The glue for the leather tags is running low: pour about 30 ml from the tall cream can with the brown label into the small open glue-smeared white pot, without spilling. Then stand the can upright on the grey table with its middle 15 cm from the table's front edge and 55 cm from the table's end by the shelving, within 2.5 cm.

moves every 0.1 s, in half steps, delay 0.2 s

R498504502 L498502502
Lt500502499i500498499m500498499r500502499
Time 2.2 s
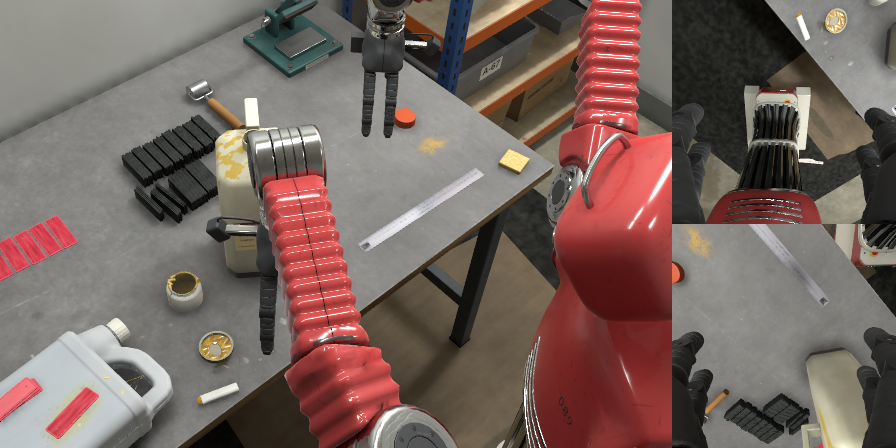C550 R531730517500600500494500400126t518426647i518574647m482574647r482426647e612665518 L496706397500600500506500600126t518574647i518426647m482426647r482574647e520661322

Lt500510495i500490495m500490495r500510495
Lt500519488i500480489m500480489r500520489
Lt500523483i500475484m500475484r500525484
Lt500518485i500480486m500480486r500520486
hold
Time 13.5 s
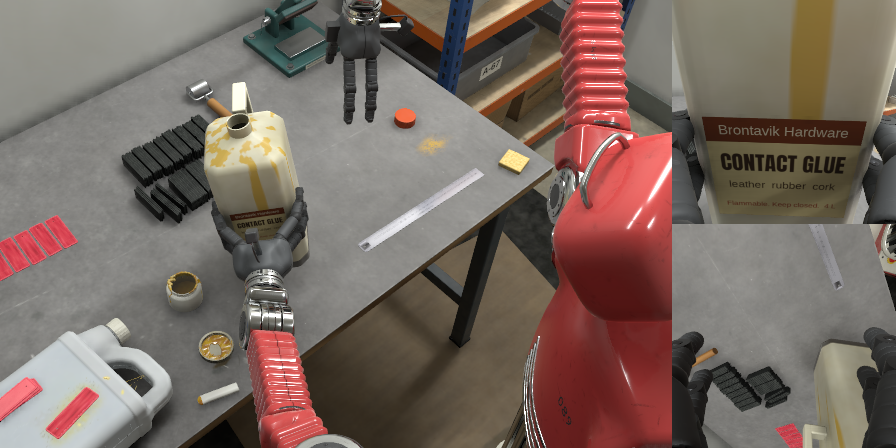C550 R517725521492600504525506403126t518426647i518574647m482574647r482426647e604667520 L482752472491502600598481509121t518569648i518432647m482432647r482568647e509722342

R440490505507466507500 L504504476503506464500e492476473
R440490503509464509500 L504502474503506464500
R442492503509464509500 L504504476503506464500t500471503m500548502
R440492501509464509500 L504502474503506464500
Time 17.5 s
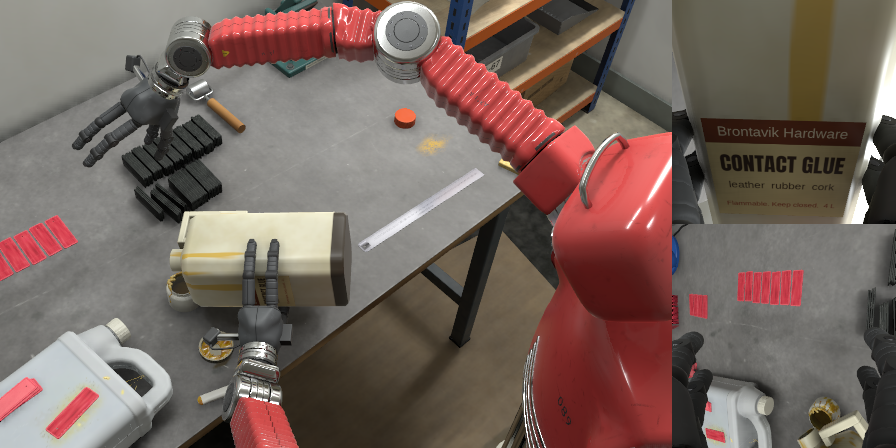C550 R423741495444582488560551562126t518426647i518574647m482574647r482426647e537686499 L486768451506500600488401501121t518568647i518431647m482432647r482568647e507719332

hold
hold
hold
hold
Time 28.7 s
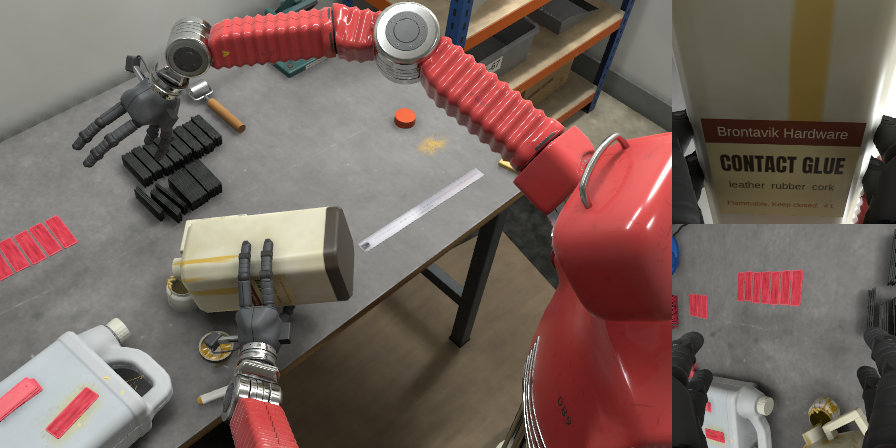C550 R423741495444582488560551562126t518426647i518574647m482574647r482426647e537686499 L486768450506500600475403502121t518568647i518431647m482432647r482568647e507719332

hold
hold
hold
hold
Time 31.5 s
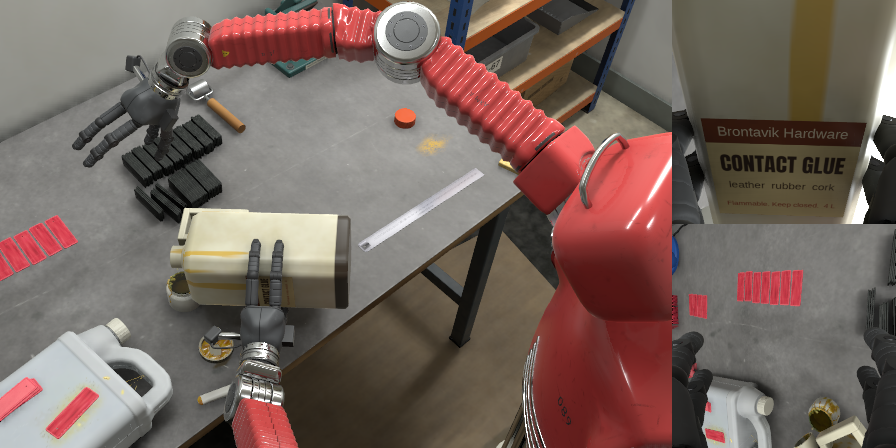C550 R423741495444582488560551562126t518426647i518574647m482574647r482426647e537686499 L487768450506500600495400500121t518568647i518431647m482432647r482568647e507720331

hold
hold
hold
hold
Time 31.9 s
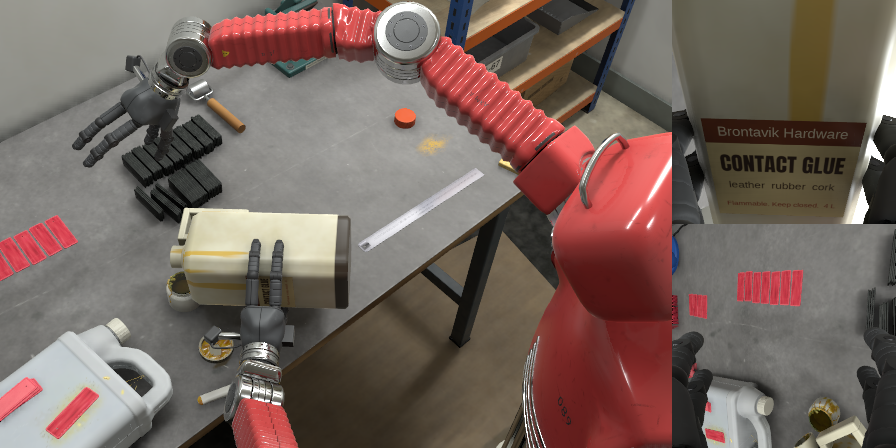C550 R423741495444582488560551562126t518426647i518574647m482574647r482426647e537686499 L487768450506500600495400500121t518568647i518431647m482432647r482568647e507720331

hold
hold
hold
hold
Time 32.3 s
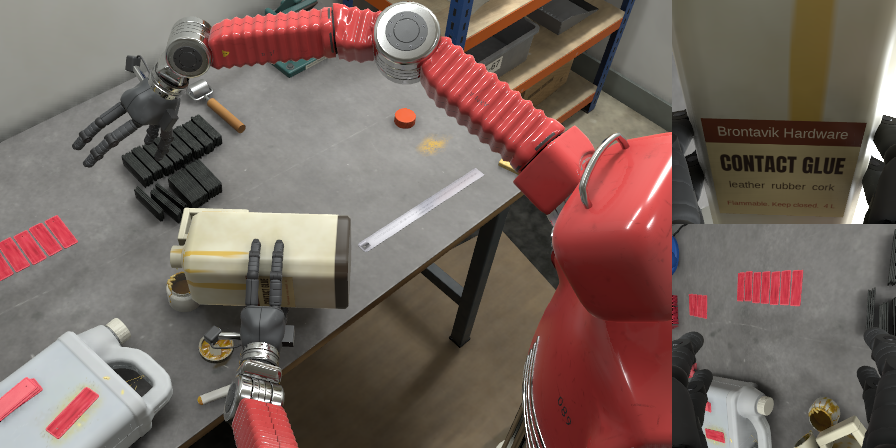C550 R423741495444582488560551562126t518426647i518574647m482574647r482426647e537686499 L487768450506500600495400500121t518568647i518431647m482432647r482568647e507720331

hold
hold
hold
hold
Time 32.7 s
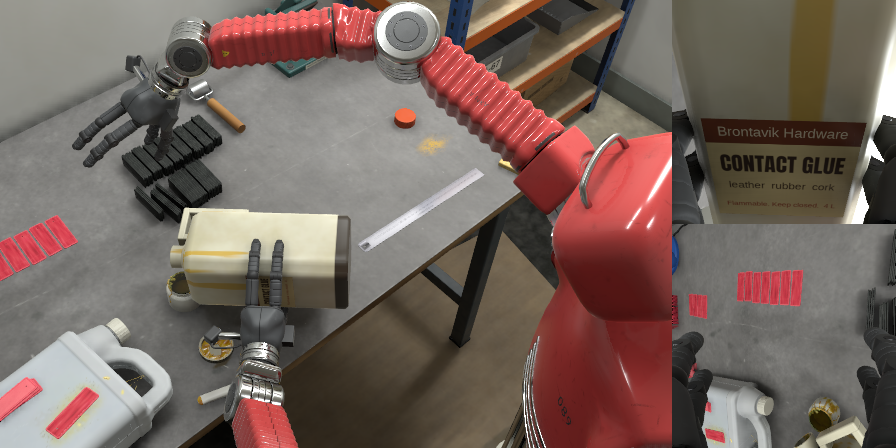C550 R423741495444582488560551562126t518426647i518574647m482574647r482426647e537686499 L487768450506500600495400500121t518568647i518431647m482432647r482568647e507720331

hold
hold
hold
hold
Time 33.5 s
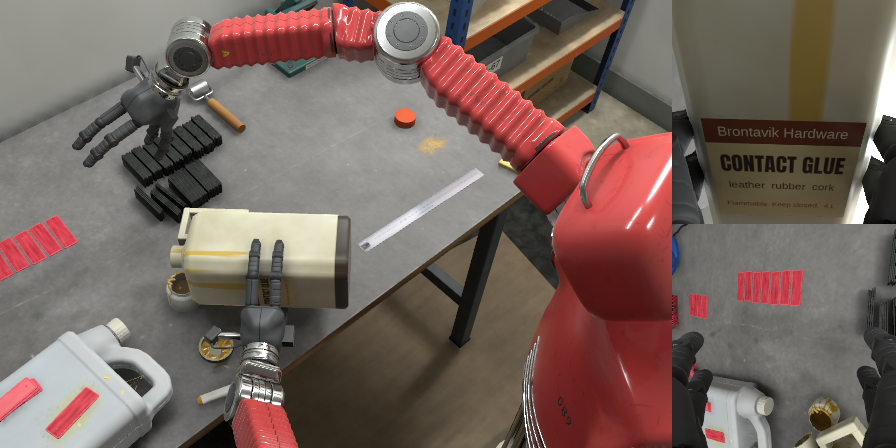C550 R423741495444582488560551562126t518426647i518574647m482574647r482426647e537686499 L487768450506500600495400500121t518568647i518431647m482432647r482568647e507720331

hold
hold
hold
hold
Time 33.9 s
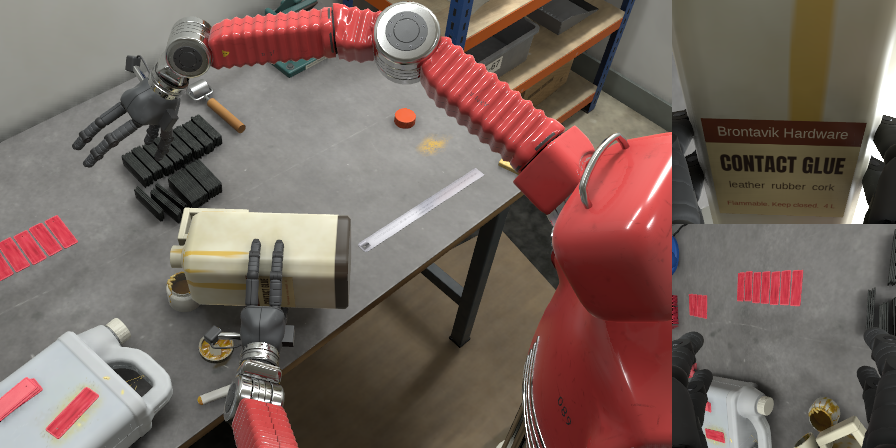C550 R423741495444582488560551562126t518426647i518574647m482574647r482426647e537686499 L487768450506500600495400500121t518568647i518431647m482432647r482568647e507720331

hold
hold
L500496502501500506500
L500488502501500512500
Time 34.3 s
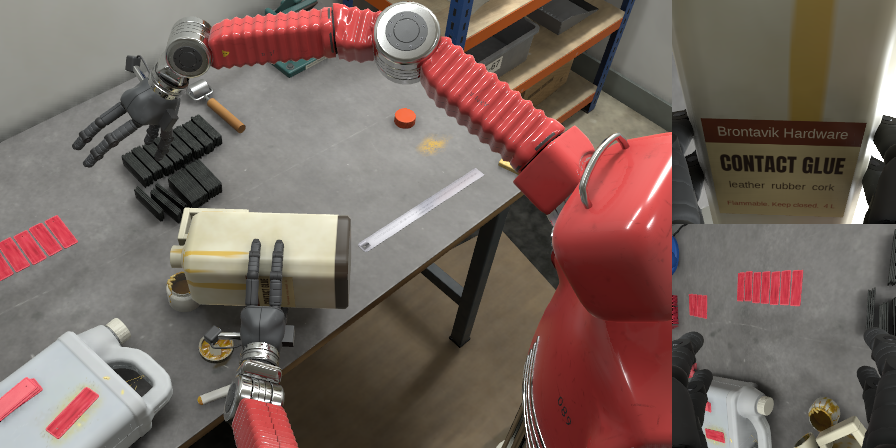C550 R423741495444582488560551562126t518426647i518574647m482574647r482426647e537686499 L487768450506500600495400500121t518568647i518431647m482432647r482568647e507720331

L498478500502500522500
L498472502503500530500
L500468504503500536500
L505470508503500536500
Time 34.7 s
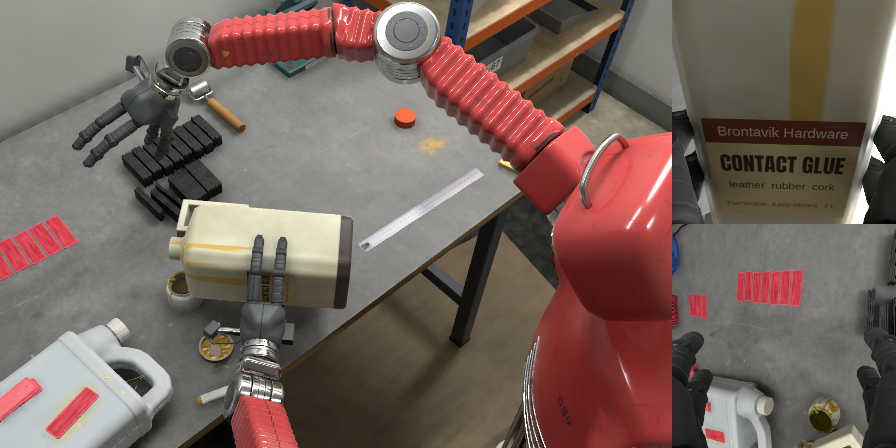C550 R423741495444582488560551562126t518426647i518574647m482574647r482426647e537686499 L486764450506500600506400500121t518568647i518431647m482432647r482568647e507718330

L505474510503500538500
L507476511503500538500
L507478513503500536500
L507478515503500536500
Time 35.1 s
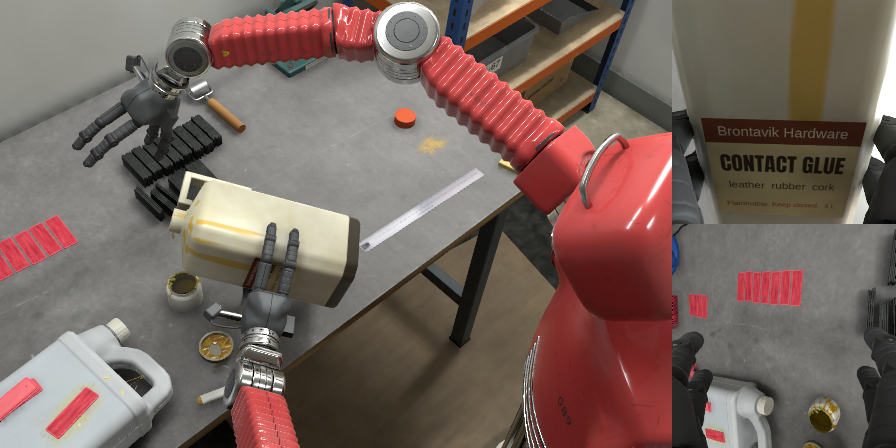C550 R423741495444582488560551562126t518426647i518574647m482574647r482426647e537686499 L487758452506500600532405498121t518568647i518431647m482432647r482568647e506716328

L510482517503502538500
L512486519503500538500
L514492523503500536500
L514496525503500536500
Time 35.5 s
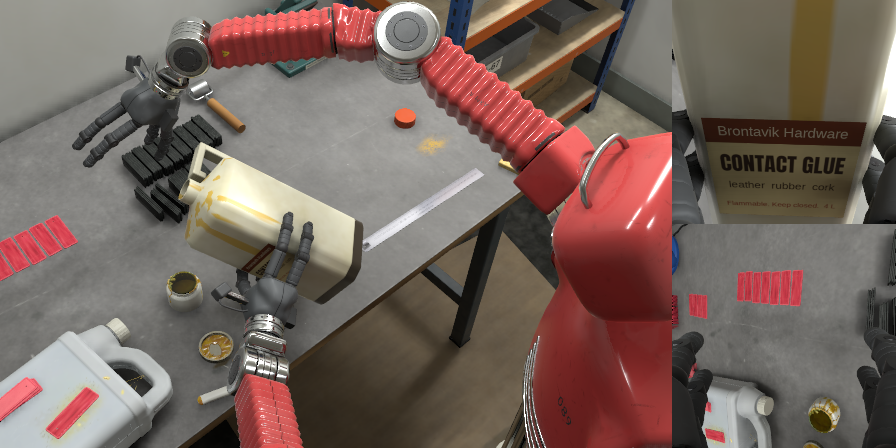C550 R423741495444582488560551562126t518426647i518574647m482574647r482426647e537686499 L489754455506500600560420497121t518568647i518431647m482432647r482568647e506716328

L514498527503500538500
L514500527503500538500
L516500527503500536500
L517498529503500536500
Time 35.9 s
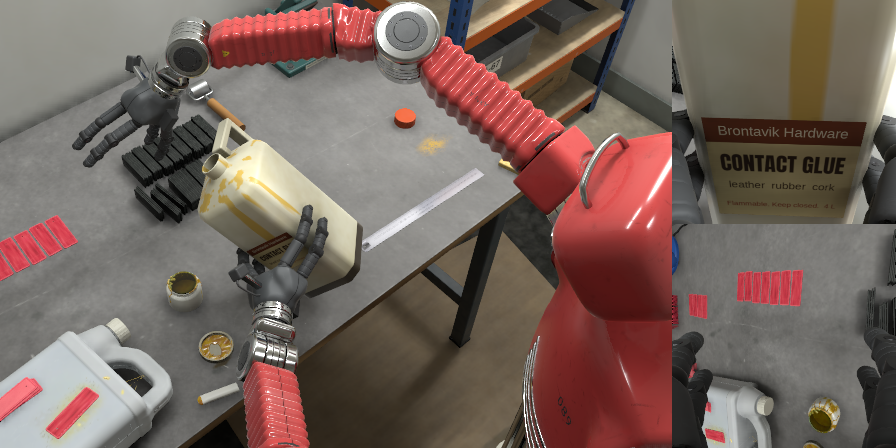C550 R423741495444582488560551562126t518426647i518574647m482574647r482426647e537686499 L492753459506500600577436496121t518568647i518432647m482432647r482568647e507719330

L516498527503500536500
L514500525503500536500
L514500527503500536500
L515500529503500536500
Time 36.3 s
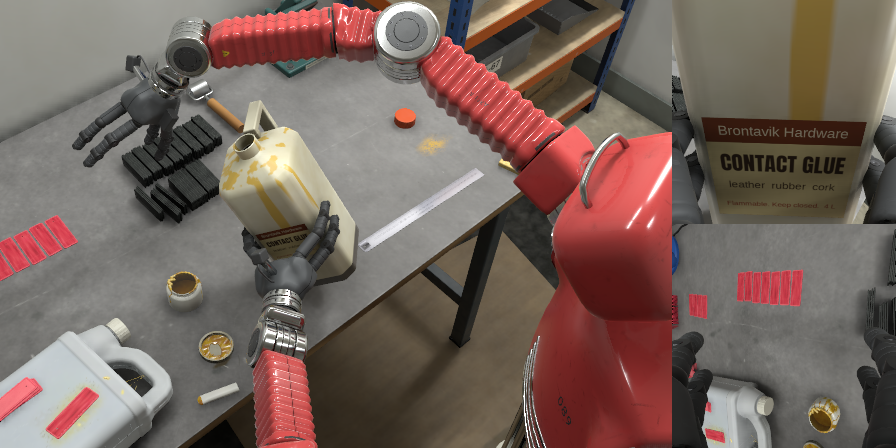C550 R423741495444582488560551562126t518426647i518574647m482574647r482426647e537686499 L495753465506500600591459495121t518568647i518432647m482432647r482568647e508723332

L515498529503500536500
L516502527503500536500
L517518529503500530500
L517536531502500522500
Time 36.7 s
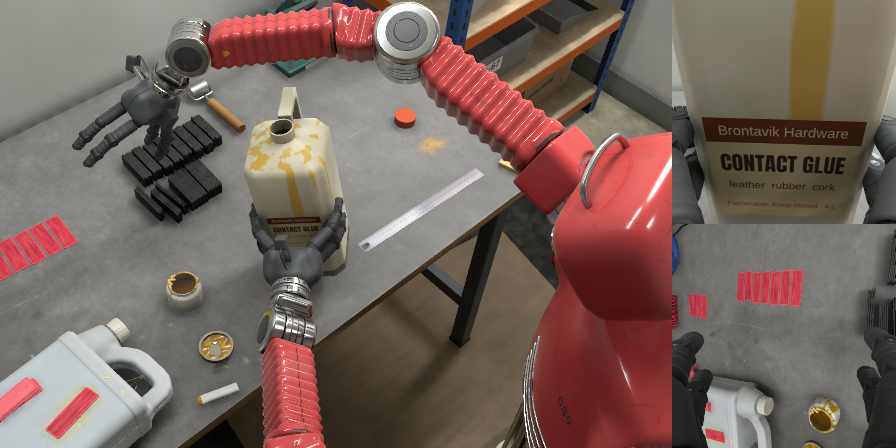C550 R423741495444582488560551562126t518426647i518574647m482574647r482426647e537686499 L498752470506500600599485494121t518569647i518432647m482432647r482568647e509727336

L514552527501500512500
L514560523
L507554513502500502500
L505538508
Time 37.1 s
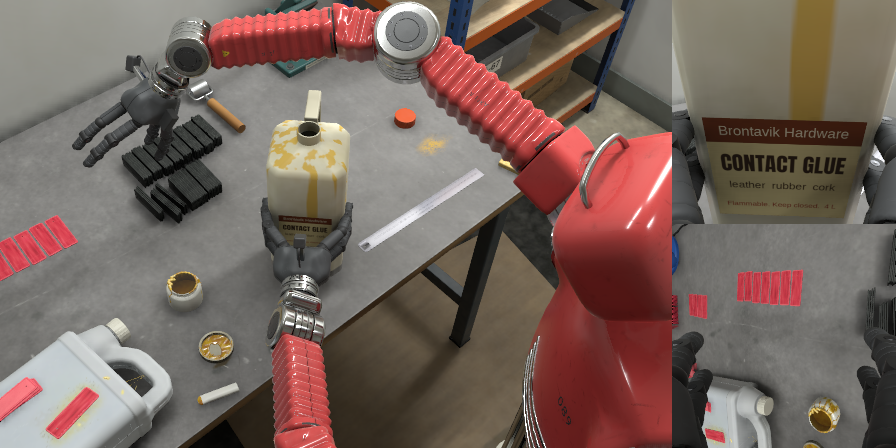C550 R423741495444582488560551562126t518426647i518574647m482574647r482426647e537686499 L502760476506501600600500494121t518569647i518432647m482432647r482568647e512734341

L500524502
L500514502
hold
hold
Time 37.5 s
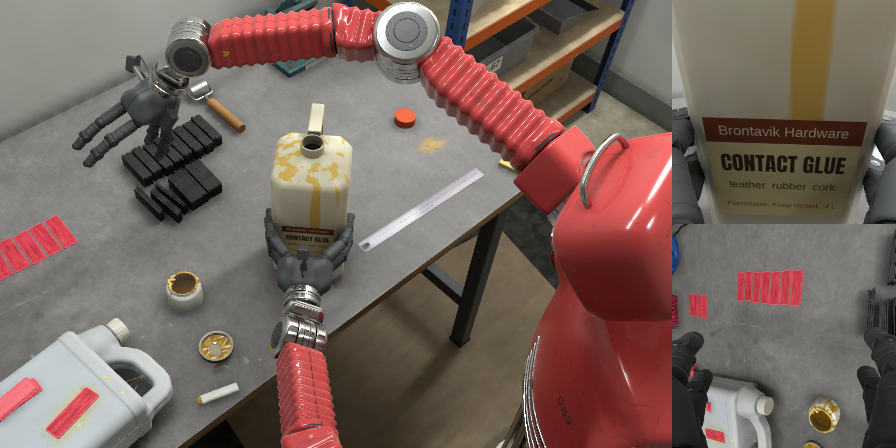C550 R423741495444582488560551562126t518426647i518574647m482574647r482426647e537686499 L502768477506500600600500494121t518569647i518432647m482432647r482568647e514739345

hold
hold
hold
hold
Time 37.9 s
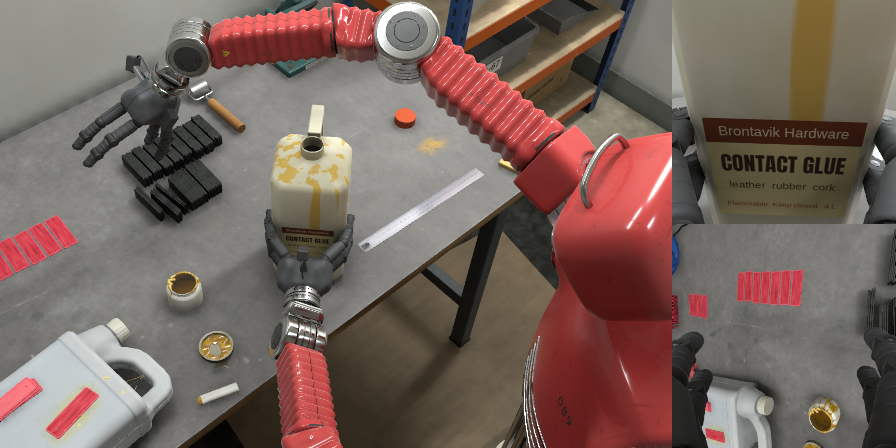C550 R423741495444582488560551562126t518426647i518574647m482574647r482426647e537686499 L502768477506500600600500494121t518569647i518432647m482432647r482568647e514739345

hold
hold
L500504504498500500500t500479503i500536503m500539503r500465503
Lt500493502i500512503m500513503r500488503
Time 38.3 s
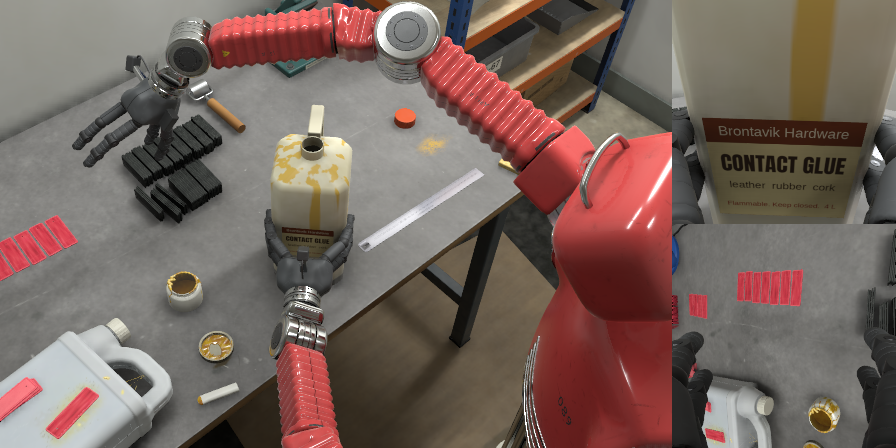C550 R423741495444582488560551562126t518426647i518574647m482574647r482426647e537686499 L502768477506500600600500494121t518569647i518432647m482432647r482568647e514739345

Lt500501500i500499500m500499500r500500501
L500504502r500500501
Li500499500m500499500r500500501
Lt500500501
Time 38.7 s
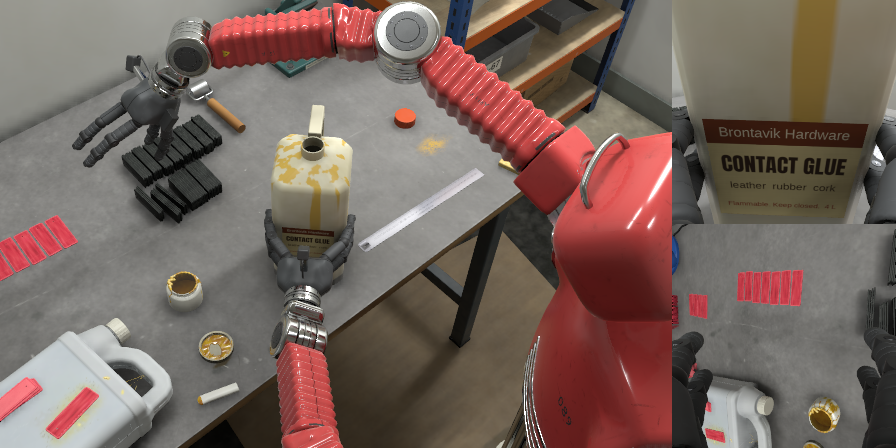C550 R423741495444582488560551562126t518426647i518574647m482574647r482426647e537686499 L502768477506500600600500494125t518571646i518430646m482430647r482571646e514739345

Lt500502500i500498500m500498500r500502500
Lt500506498i500494499m500493498r500506498
Lt500509496i500490497m500489496r500510496
Lt500511495i500489495m500488494r500511495
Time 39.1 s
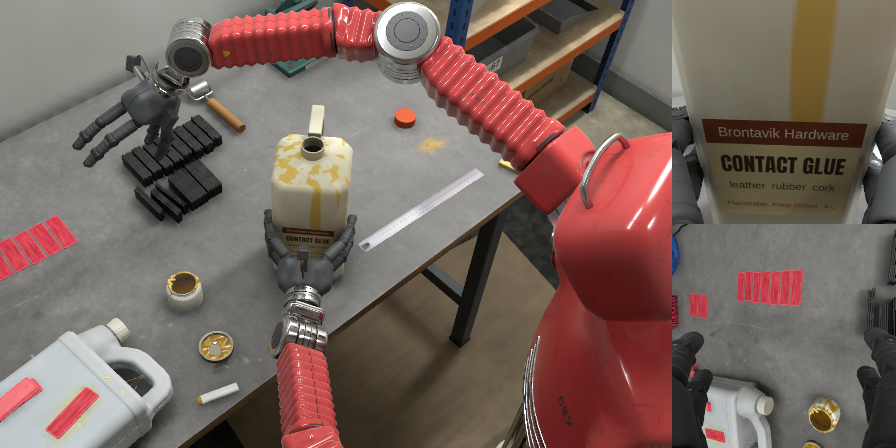C550 R423741495444582488560551562126t518426647i518574647m482574647r482426647e537686499 L503768477506500600600500494126t518573647i518428646m482428647r482572647e514739345

Lt500511493i500490493m500489492r500511493
Lm500493495r500507495
hold
Lt500501499
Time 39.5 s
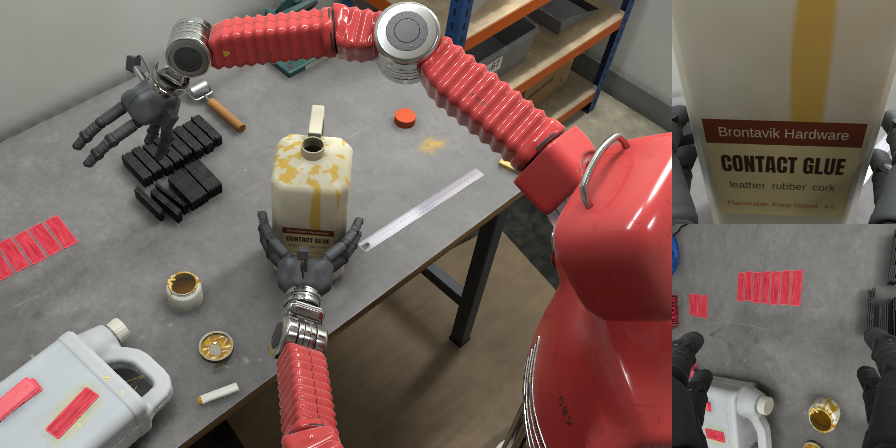C550 R423741495444582488560551562126t518426647i518574647m482574647r482426647e537686499 L503768477506500600600500494126t518585640i518416641m482416640r482584641e514739345

hold
Li500499500
hold
hold
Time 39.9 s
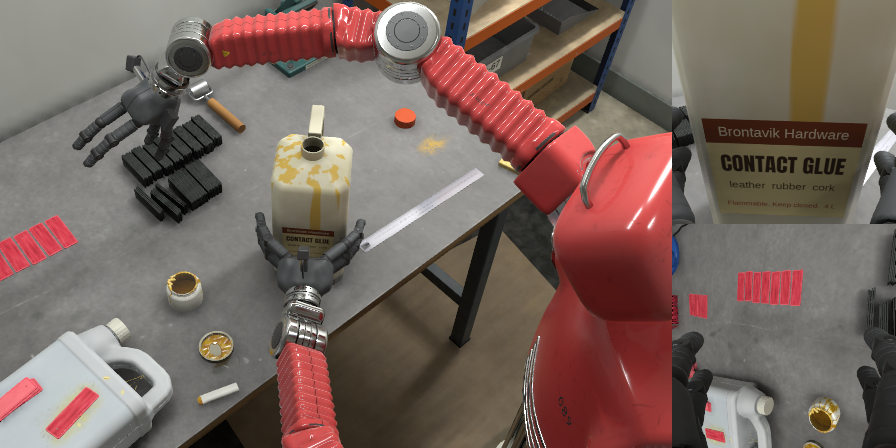C550 R423741495444582488560551562126t518426647i518574647m482574647r482426647e537686499 L503768477506500600600500494126t518588638i518414638m482413638r482587639e514739345

hold
hold
L498502500
L499502492
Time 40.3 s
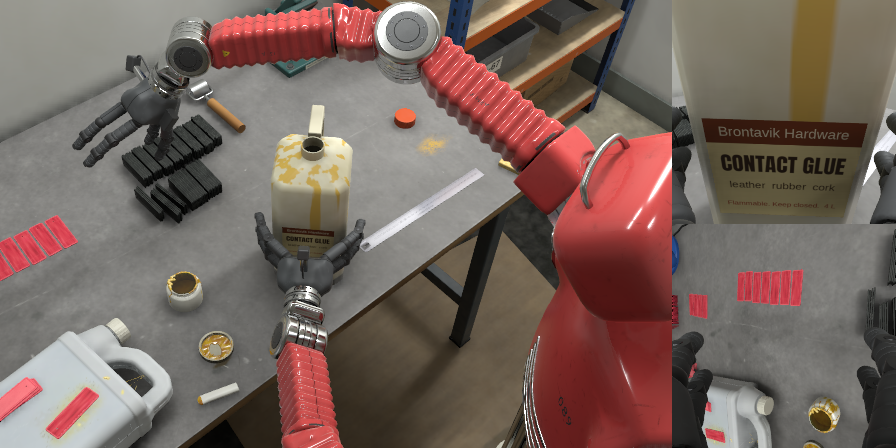C550 R423741495444582488560551562126t518426647i518574647m482574647r482426647e537686499 L503768477506500600600500494126t518587638i518413638m482413638r482587639e514739345

L498502480
L497500464
L496496450
L497490440
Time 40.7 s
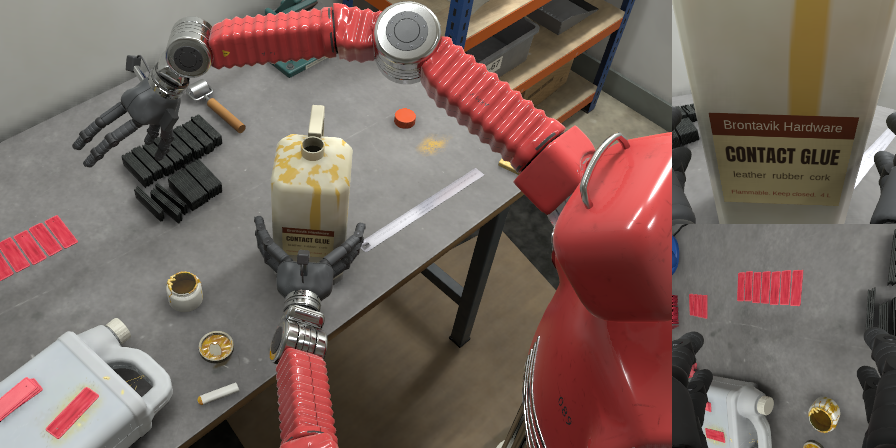C550 R423741495444582488560551562126t518426647i518574647m482574647r482426647e537686499 L502768474506501600600500494126t518587638i518413638m482413638r482587639e514739342

L496484438
L495482446
L497486464
L498494482
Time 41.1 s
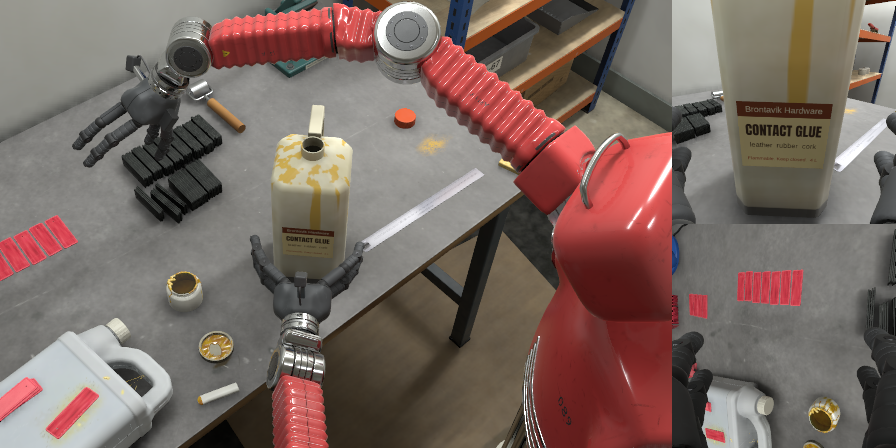C550 R423741495444582488560551562126t518426647i518574647m482574647r482426647e537686499 L501765461506501600600500494126t518587638i518413638m482413638r482587639e511738329

L500500496
hold
hold
hold
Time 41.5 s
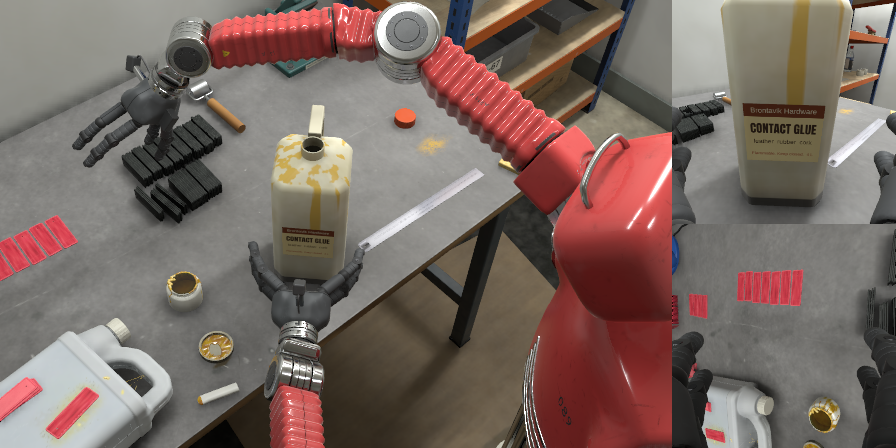C550 R423741495444582488560551562126t518426647i518574647m482574647r482426647e537686499 L501763457506501600600500494126t518587638i518413638m482413638r482587639e510736323

hold
hold
hold
hold
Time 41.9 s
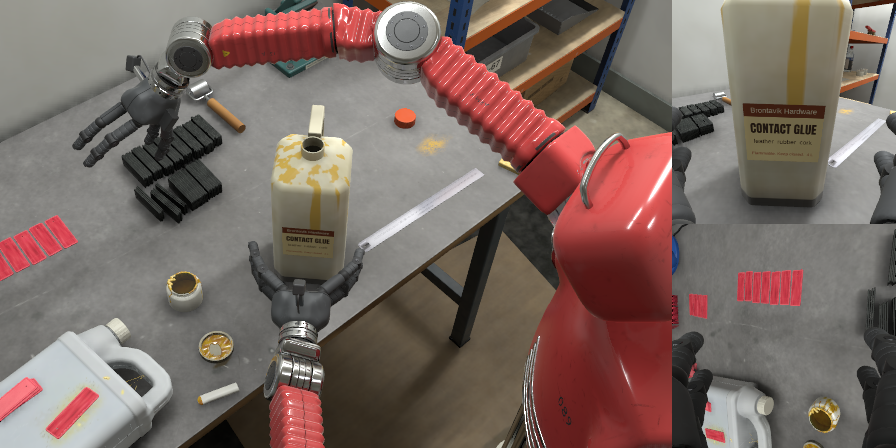C550 R423741495444582488560551562126t518426647i518574647m482574647r482426647e537686499 L501763457506500600600500494126t518587638i518413638m482413638r482587639e510736323

hold
hold
hold
hold
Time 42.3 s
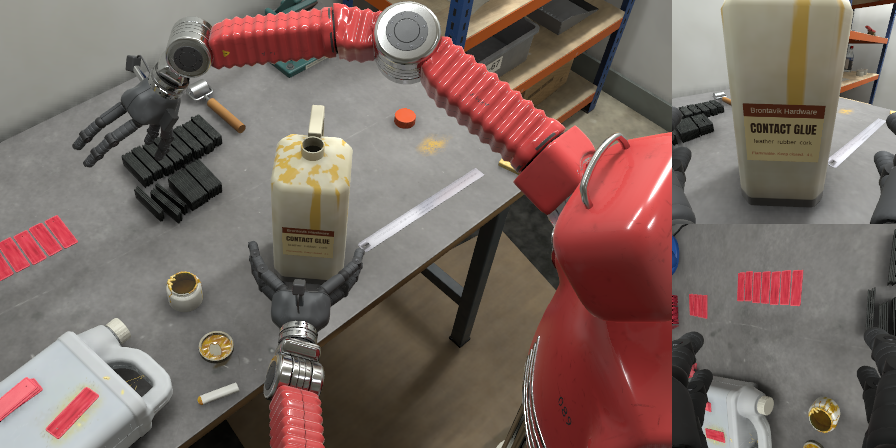C550 R423741495444582488560551562126t518426647i518574647m482574647r482426647e537686499 L501763457506500600600500494126t518587638i518413638m482413638r482587639e510736323

hold
hold
hold
hold
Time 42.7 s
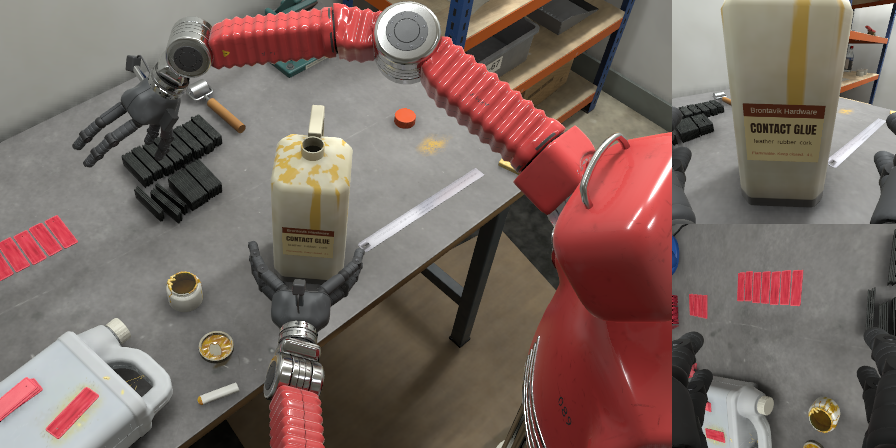C550 R423741495444582488560551562126t518426647i518574647m482574647r482426647e537686499 L501763457506500600600500494126t518587638i518413638m482413638r482587639e510736323

hold
hold
hold
hold
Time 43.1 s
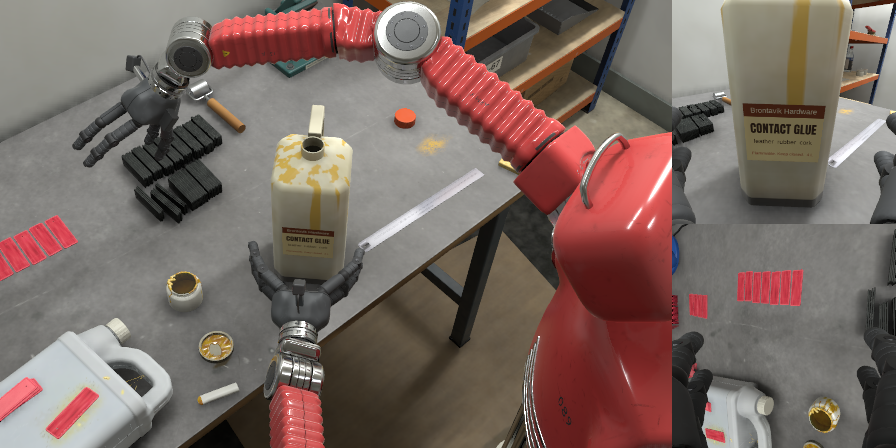C550 R423741495444582488560551562126t518426647i518574647m482574647r482426647e537686499 L501763457506500600600500494126t518587638i518413638m482413638r482587639e510736323

hold
hold
hold
hold
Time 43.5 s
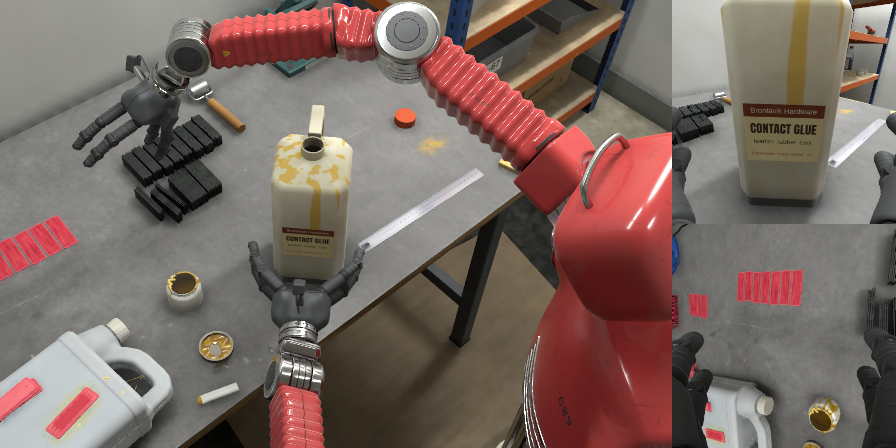C550 R423741495444582488560551562126t518426647i518574647m482574647r482426647e537686499 L501763457506500600600500494126t518587638i518413638m482413638r482587639e510736323

hold
hold
hold
hold
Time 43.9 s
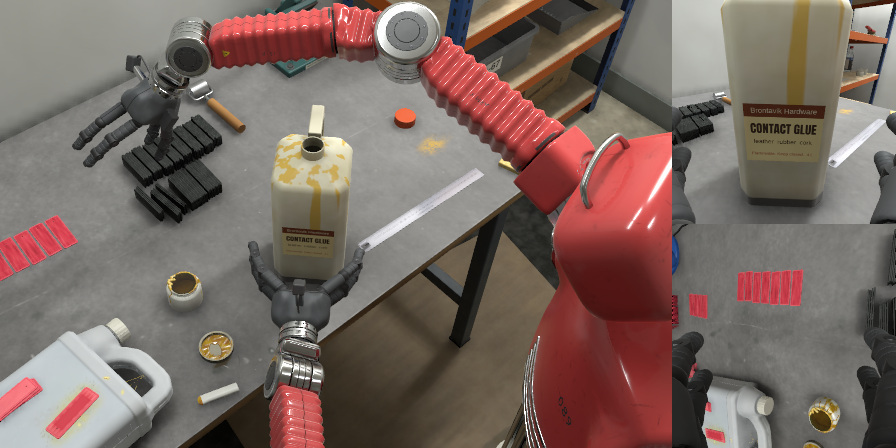C550 R423741495444582488560551562126t518426647i518574647m482574647r482426647e537686499 L501763457506500600600500494126t518587638i518413638m482413638r482587639e510736323

hold
hold
hold
hold
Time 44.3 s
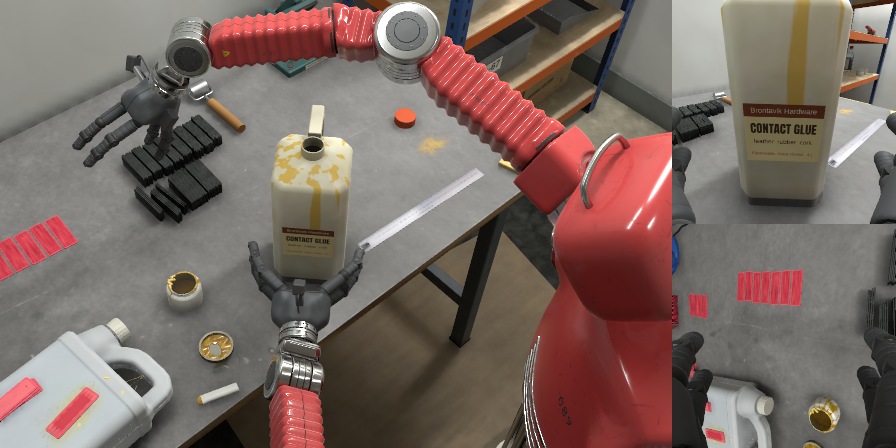C550 R423741495444582488560551562126t518426647i518574647m482574647r482426647e537686499 L501763457506500600600500494126t518587638i518413638m482413638r482587639e510736323

done
